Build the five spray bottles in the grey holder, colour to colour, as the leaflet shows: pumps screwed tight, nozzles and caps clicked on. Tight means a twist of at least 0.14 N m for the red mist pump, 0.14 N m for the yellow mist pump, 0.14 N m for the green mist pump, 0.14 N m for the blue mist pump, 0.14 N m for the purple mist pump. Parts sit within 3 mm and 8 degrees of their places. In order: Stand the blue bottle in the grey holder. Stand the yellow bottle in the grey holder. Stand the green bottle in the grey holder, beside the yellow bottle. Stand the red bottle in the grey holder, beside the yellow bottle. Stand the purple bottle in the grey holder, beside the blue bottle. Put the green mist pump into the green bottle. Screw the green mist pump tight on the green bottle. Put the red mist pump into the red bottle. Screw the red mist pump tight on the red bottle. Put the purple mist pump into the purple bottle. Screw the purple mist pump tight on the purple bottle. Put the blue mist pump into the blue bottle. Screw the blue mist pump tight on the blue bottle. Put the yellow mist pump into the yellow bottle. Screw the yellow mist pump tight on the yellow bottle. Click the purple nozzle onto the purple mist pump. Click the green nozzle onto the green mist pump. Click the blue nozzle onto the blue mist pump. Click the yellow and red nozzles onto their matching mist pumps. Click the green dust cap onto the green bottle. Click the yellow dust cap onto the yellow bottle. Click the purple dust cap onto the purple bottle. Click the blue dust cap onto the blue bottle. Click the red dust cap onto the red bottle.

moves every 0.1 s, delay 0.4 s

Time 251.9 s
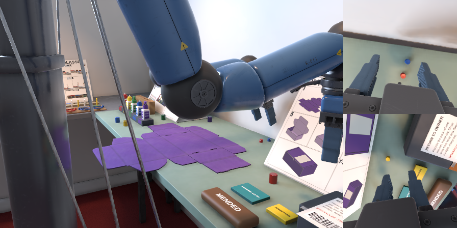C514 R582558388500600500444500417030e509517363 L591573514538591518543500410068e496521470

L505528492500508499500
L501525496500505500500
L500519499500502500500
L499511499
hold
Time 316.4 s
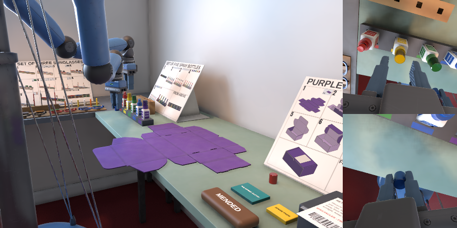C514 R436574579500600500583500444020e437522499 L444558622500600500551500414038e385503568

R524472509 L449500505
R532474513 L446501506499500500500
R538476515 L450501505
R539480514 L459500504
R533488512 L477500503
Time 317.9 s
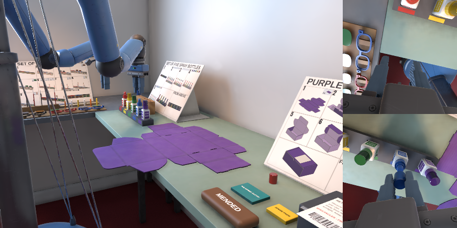C514 R461557588500600500583500444020e445518512 L413558626500600500551500414038e366514563

R500517500
R500513500
R500509500
hold
hold
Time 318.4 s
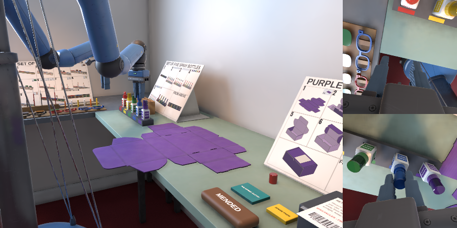C514 R462565588500600500583500444020e445518512 L413558626500600500551500414038e366514563

R500501500
R500498500
R500495500
R500492500
hold
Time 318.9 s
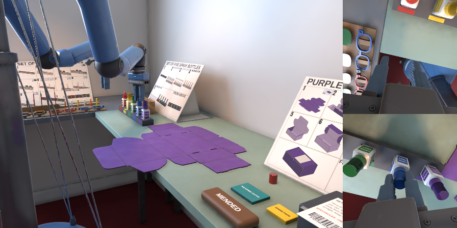C514 R462567588500600500583500444020e445518511 L413558626500600500551500414038e366514563

hold
hold
R500499500
R500500500
R500503500
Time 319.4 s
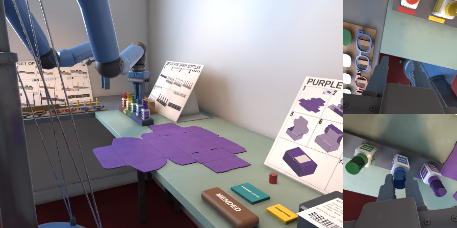C514 R462565588500600500583500444020e445518511 L413558626500600500551500414038e366514563

R500506500500500500518
R500505499
hold
hold
hold
hold
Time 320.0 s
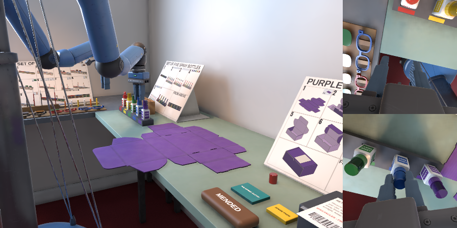C514 R462566588500600500583500444020e445518511 L413558626500600500551500414038e366514563

R500497499500500500504
R504486494
R510477486501501499500
R518483472502502499500
R526495459502502499500
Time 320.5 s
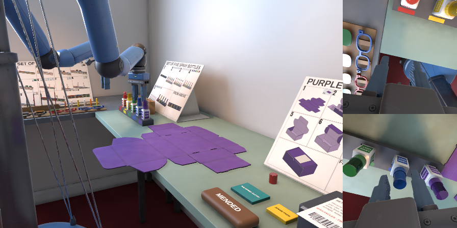C514 R462567588500600500583500444038e445518511 L413558626500600500551500414038e366514563

R530501454502503498500
R531503454502504498500
R531505455502504498500
R530505455502504497500
R530504455502504497500
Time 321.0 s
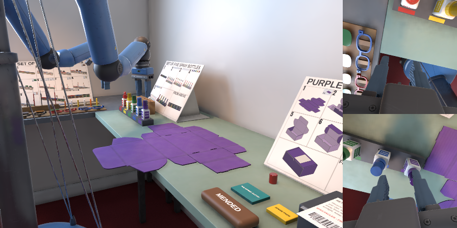C514 R469560577501600503582500442042e445521502 L413558626500600500551499414038e366514563

R530504455503504497500
R531505455503504497500
R531505455502505497500
R532504455502505496500
R531504455503505496500
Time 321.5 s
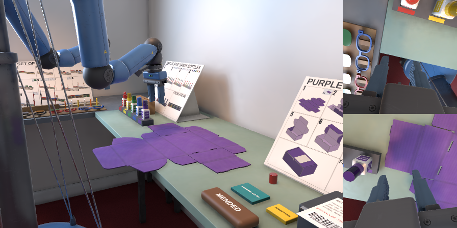C514 R486562551505600507577500436042e440524483 L413558626500600500551500414038e366514563

R531504455503505496500
R531504454502505496500
R531505454502506497500
R532505454502506497500
R532504454501505496500
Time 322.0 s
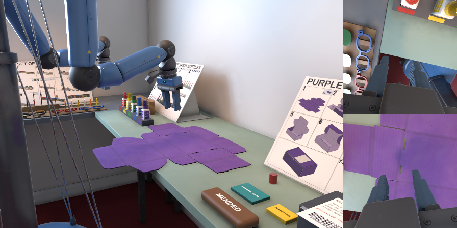C514 R503564526511598513571501430042e432524475 L413558626500600500551500414038e366514563

R532504455501505496500
R532504455501506497500
R531504454501506498500
R531504454501505498500
R532504453500505498500
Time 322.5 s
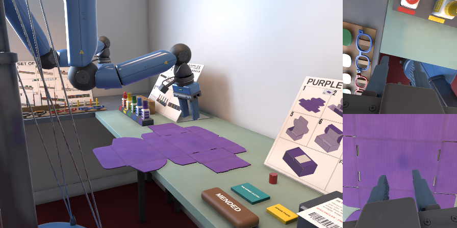C514 R520566501519597516564501423042e432524478 L413558626500600500551500414038e366514563

R532504453500505499500
R531504453500505499500
R531504454499505500500
R530504454499504500500
R530503454499504500500
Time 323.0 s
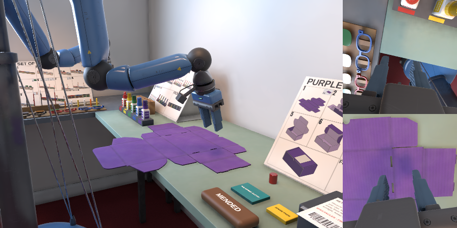C514 R537569476524596517556501417042e445524478 L413558626500600500551500414038e366514563

R531503454499504500500
R531504453499503500500
R529505455499503499500
R525507461500503499500
R520509470500502500500
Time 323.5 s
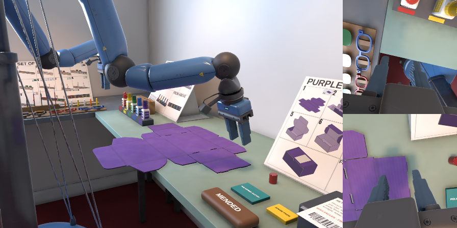C514 R554571450525596515549501413042e464520469 L413558626500600500551500414038e366514563

R511506484499501500500
R503502495
hold
hold
hold
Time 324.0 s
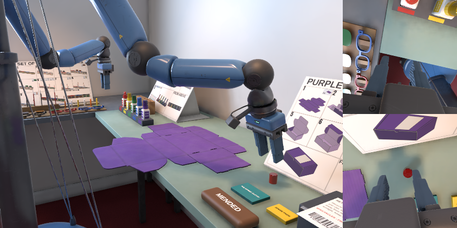C514 R569575428526595514545501411042e483509456 L413558626500600500551500414038e366514563

R500514499500500500496
R499528497
R499529498
R500523499
R499513500
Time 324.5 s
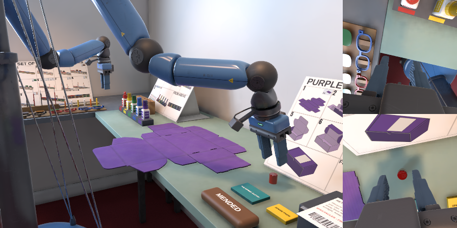C514 R569576427526596513544500410042e483508455 L413558626500600500551500414038e366514563

hold
hold
R499500500500500500462
R500500500
hold
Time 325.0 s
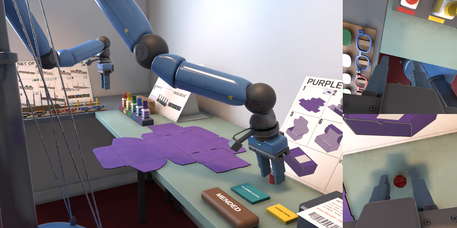C514 R569588426526596513544500410038e487505453 L413558626500600500551500414038e366514563

hold
hold
hold
R500497500
R500485500
